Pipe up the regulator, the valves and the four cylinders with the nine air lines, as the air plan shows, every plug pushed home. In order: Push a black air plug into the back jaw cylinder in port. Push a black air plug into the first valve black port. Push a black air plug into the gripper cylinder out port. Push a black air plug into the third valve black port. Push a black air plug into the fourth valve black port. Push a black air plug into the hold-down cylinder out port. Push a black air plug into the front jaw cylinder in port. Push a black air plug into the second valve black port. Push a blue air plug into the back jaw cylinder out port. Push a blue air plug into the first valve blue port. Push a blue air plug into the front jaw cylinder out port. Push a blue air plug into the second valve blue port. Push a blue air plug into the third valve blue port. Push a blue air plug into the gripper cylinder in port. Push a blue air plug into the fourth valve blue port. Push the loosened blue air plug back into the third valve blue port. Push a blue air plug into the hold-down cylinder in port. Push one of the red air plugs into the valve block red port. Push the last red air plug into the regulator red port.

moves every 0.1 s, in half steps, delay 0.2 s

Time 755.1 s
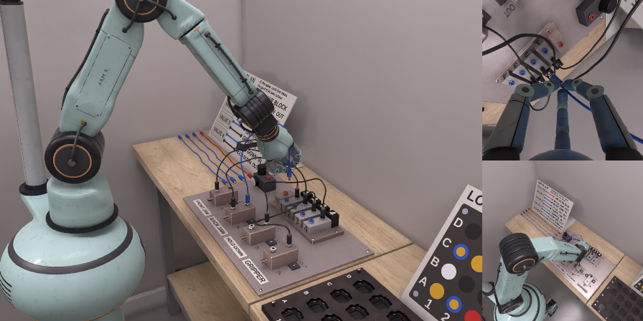C526 R529644541542579545554438557007t500486646i509505647m490505647e449527508

hold
hold
R500500500
hold
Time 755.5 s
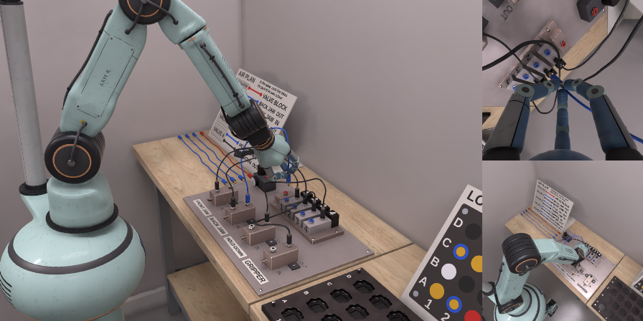C526 R529646540544578545555437555007t500486646i509505647m490505647e450527507

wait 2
R500504500
R500508500502500502500
R502514498504500504500
R504518498507500505500
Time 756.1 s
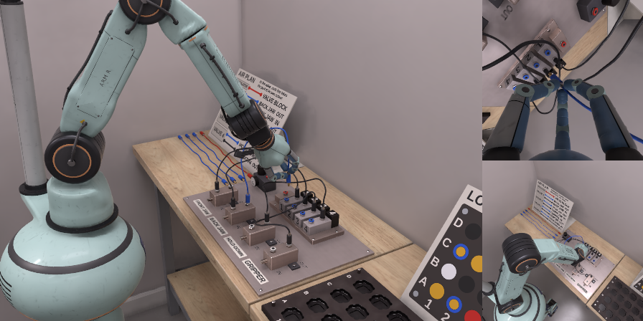C526 R529646540544578545555437555007t500486646i509505647m490505647e451527507

R504518498507500505500
R502518498507500505500
R502518500509500505500
R502520502509500507500
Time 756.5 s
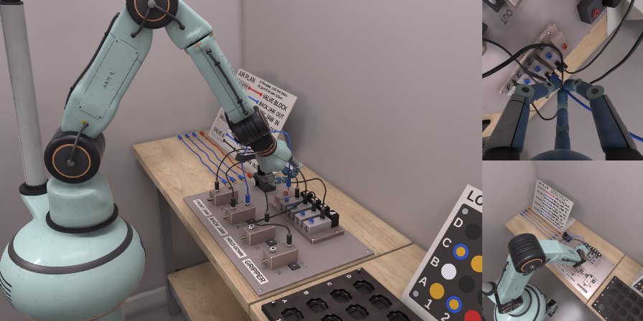C526 R529650540541577549557437552007t500486646i509505647m490505647e455530507

R502518504
R501516508
R499514510
R498512514
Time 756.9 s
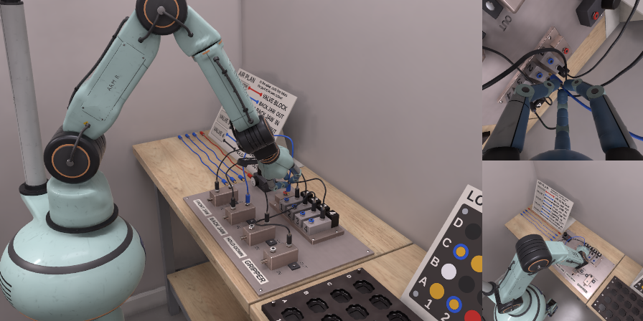C526 R530654541538576552560437549007t500486646i509505647m490505647e459533507

R498510516
R498508516
R500504514
R499500510
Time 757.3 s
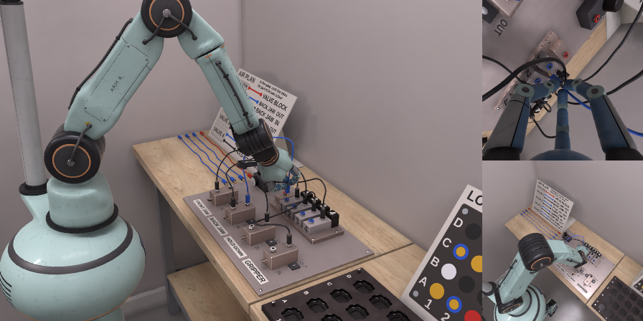C526 R529657544538576552560437549007t500486646i509505647m490505647e461534508

hold
hold
hold
hold
